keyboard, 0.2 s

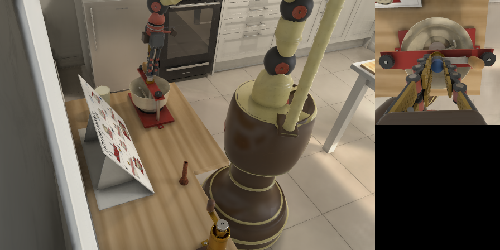R -105 704 1150, -10 99 -4, -42 -1 91, 20. Base. Camera 912, 5 66 75, 100 -7 0

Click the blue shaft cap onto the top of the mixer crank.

> f4 x20
